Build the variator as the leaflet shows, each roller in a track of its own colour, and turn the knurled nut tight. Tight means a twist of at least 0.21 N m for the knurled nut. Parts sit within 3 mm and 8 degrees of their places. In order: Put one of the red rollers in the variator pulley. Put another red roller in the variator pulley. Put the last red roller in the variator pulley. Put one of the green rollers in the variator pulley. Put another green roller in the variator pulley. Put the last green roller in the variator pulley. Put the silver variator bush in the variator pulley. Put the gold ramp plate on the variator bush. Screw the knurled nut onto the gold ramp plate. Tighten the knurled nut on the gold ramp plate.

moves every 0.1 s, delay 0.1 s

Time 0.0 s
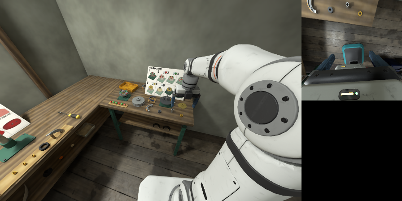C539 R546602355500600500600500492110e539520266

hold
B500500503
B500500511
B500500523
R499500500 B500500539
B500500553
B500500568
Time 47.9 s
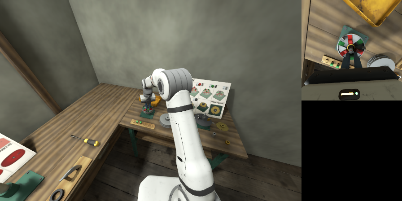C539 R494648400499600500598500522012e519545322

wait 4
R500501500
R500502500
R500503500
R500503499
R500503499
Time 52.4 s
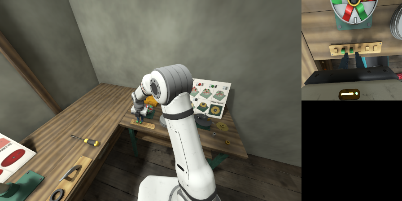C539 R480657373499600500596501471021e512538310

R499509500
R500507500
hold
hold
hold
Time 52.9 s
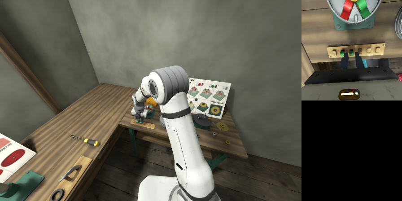C539 R480660373499600500596501471021e511540312

R500500500
hold
hold
hold
R500500500500500500479
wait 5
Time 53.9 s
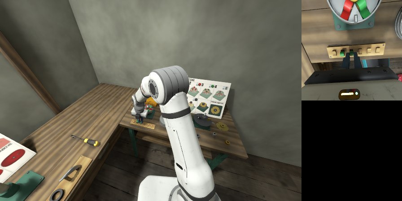C539 R480660373499600500596501471012e511540312

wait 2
R500496500
R500493501
R500488501500502500500
R501483500500504500500
R500476501500506500500
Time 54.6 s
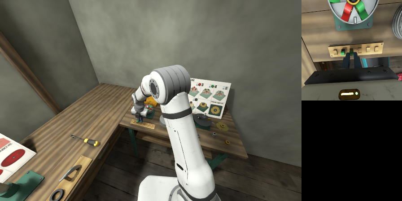C539 R480656374499600500595501469012e512538310

R501472502500508500500
R502469506500509500500
R505467510500509500500
R508469518500510500500
R511474524500510499500
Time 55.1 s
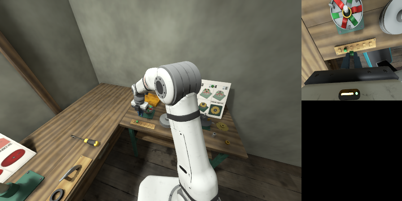C539 R482640378499600501589501454012e516534306

R514483529500510499500
R515490531500509500500
R517495532500509500500
R517498533500510500500
R516498534500510500500
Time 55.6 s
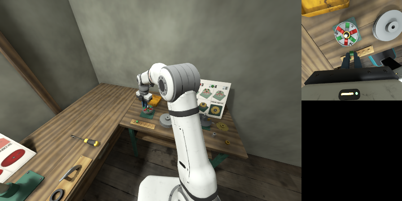C539 R490635394500600500580500439012e518539314

R516499534500509500500
R514504530501509500500
R512510525501509500500
R507517515500507500500
R503521507500505500500
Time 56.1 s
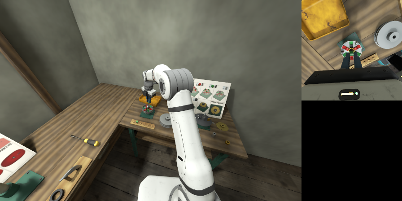C539 R496638408500600500569500428012e520547324

R500521501
R500518500
R500514500
R500511499
R499507499
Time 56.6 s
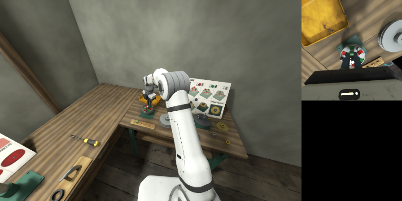C539 R496647408500600500568500426012e519550327

R499504499
hold
hold
hold
R500500500
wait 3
R500501499
R500502498
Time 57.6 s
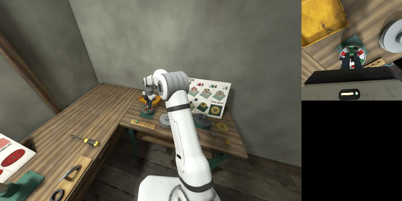C539 R496649408500600500568500426012e519550327

R501502498
R501502499
R501502500
R500503501
R500503500
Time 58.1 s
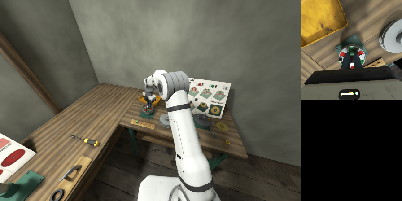C539 R496650408500600500568500426012e519550327

hold
hold
hold
R500500500500500499500
hold
hold
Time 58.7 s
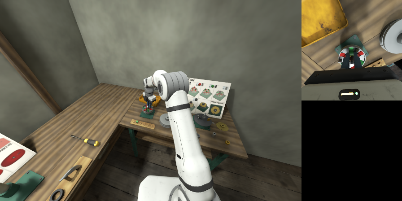C539 R496650408500600500568500426012e519550328

hold
hold
R500500500500500500515
R500500500500500500505
hold
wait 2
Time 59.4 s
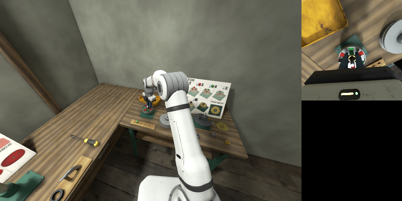C539 R496651408500600500568500426017e519550328

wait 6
R500497499
R500494499500500500504
R500489499
R500485500
R500479500500498500500
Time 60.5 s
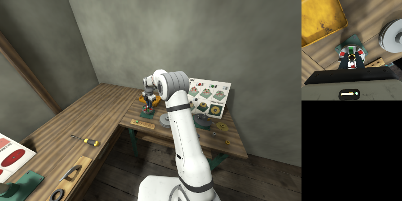C539 R496648407500600500568500426021e519549326

R499476498500495500500
R494478492500492500500
R487485484500490500500
R480494475500489500500
R477501468500489500500
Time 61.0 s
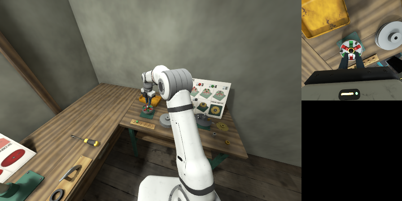C539 R493638403500600500576500435021e518544320

R476504466500489501500
R477504467500489501500
R476505469500489500500
R476508471500489500500
R478515473499489500500
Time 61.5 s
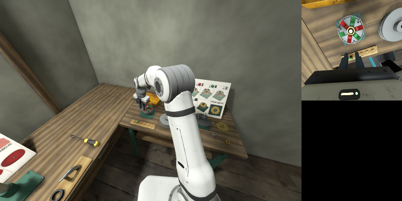C539 R480640386500600501588500452021e514538311

R482521477499489500500
R487526484500489500500
R493527490500490500500
R498525495500493501500
R500522499500496501500
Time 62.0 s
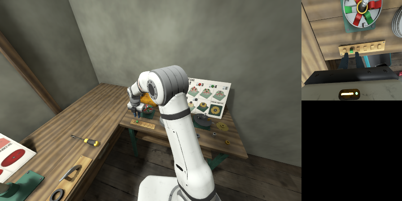C539 R473652377500600500595500469021e509540311

R501517500
R500512500
R500508499
R500506499
hold
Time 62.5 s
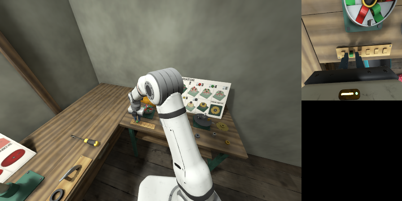C539 R474659377499600501596501471021e508542314

hold
R500500500
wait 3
R499500501
R498501501
R498501501
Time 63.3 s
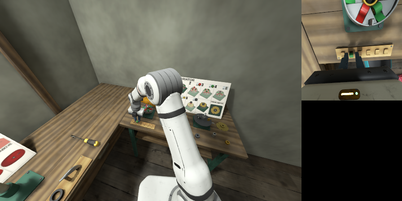C539 R473660378499600501596501471021e508543314

hold
hold
R500500500500500500479
hold
hold
hold
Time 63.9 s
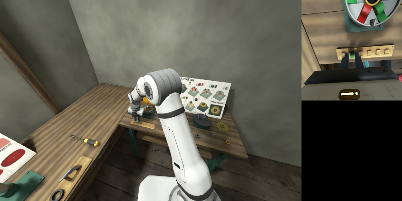C539 R473660378499600501596501471013e508543314

hold
hold
R500496500
R500492499
R500488499
R500487500500501500500
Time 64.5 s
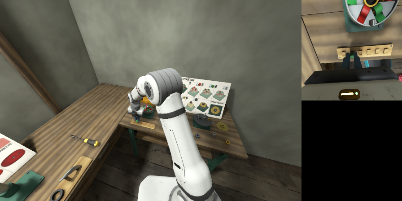C539 R473658377499600501596501471012e508542313

R500485500500504500500
R500483500500508500500
R501481501500513500500
R502482503500517500500
R503482505500519500500
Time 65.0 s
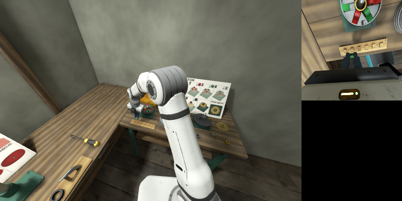C539 R473649378499600501589501455012e510539310

R504481507500520500500
R505481510500520500500
R506483512499520500500
R507486515499520500500
R509489516500520499500
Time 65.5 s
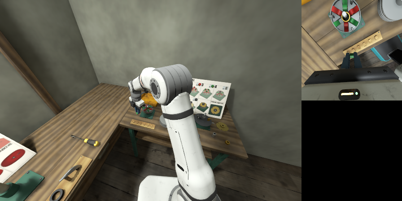C539 R476640384499600500567501426012e513538310

R509492517500520499500
R509494518500520500500
R510496520501520500500
R512498520501520500500
R512499520500520500500
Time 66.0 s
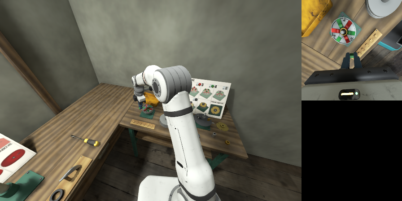C539 R481637393500600501537501407012e514541315

R511499520500520500500
R510500519500519500500
R510499519501519500500
R510502517501520500500
R508505515500520500500
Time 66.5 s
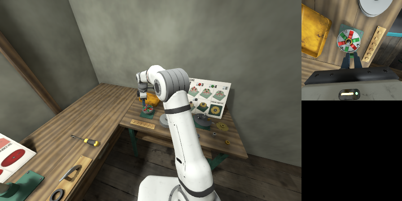C539 R486637403500600501502501400012e516545321

R506509510500520500500
R503513506500519500500
R501513502501515500500
R501513500500511500500
R501511499500507500500
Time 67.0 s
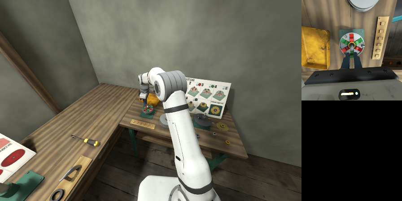C539 R488643406500600501472501404012e516548325

R500510499
R500509499
R500508499
R500507500
R500505500
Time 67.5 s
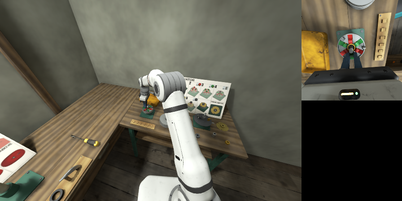C539 R488648406500600501470501405012e515550326

hold
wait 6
R500500500
R500501499
R501503499
R501503499
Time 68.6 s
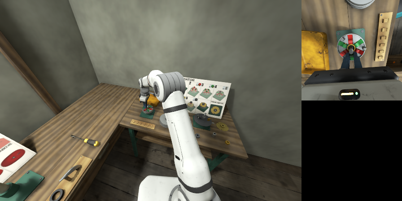C539 R488649406500600501470501405012e515550326

R501503500
R500502500
hold
hold
R500500500
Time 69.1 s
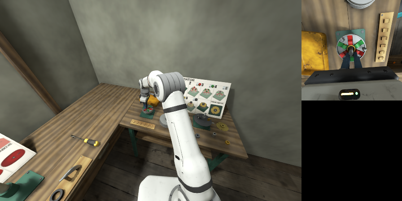C539 R489650406500600501470501405012e515550327

hold
hold
hold
R500500500500500500514
R500500500500500500505
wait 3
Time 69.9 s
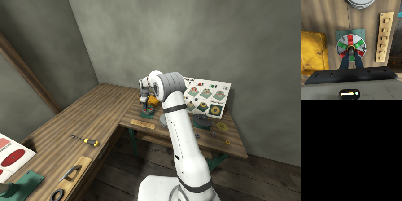C539 R489651406500600501470501405017e515550327

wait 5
R500497500
R500494500
R500489500
R500486500500500500517
R500480500500499500500
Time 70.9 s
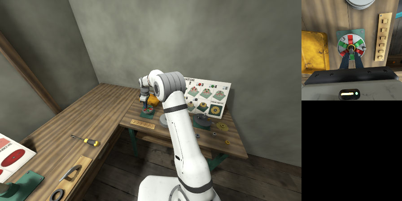C539 R489647406500600501470501405018e516549325

R500474500
R504470498500496500500
R511472495499493500500
R522481491499489500500
R531491487500487500500
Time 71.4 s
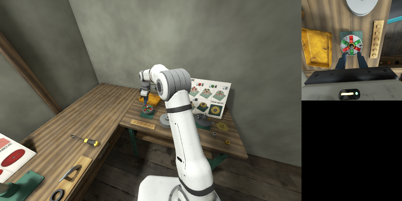C539 R493634404500600500480500402034e519544321

R538497483500485500500
R541499481500484500500
R543500479500484500500
R544500479500484500500
R547499479499484500500
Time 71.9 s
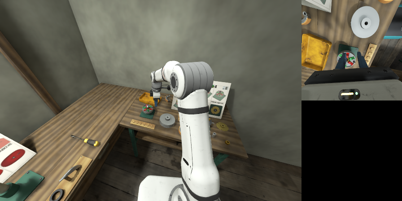C539 R514633394500600501508501400034e529535311

R550499479499484499500
R550499478500484499500
R549499476500484500500
R550500477500485500500
R551500478500485499500
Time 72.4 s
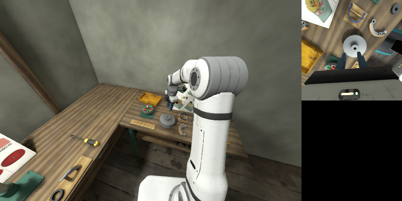C539 R540633382499600501535501406034e539529301

R551500477499484499500
R550499476499484500500
R550500475500484500500
R550500475500484499500
R550500474500484499500
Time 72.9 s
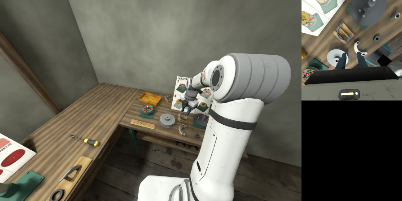C539 R566633370499600500560501420034e547526293

R550499474499484499500
R549499474499484500500
R548498477500484500500
R549500478500484499500
R549501477500484499500
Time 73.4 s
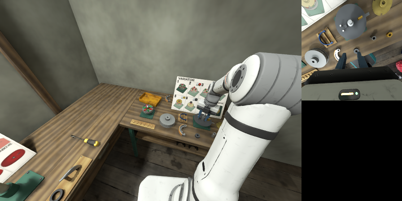C539 R591633357499600500581501441034e554525287

R546505478499484499500
R542509480499485499500
R533515485500485499500
R523521489500486500500
R513524494500489500500
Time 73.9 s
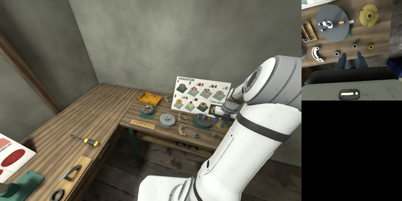C539 R610639347499600500594501465034e563527288

R507524497500493500500
R503520499500496499500
R502516499
R501511500
R501507500
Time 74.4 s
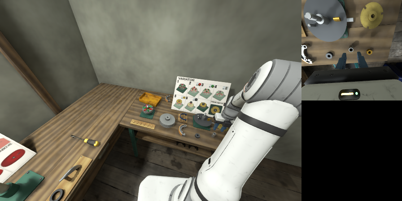C539 R612649346500600500596500472034e567530292

hold
hold
hold
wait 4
R499502500
R499505500
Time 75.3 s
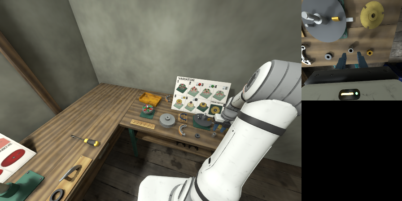C539 R612650346500600500596500471034e567530293

R498510501
R498513501
R498515501
R498516500500501500500
R499516500
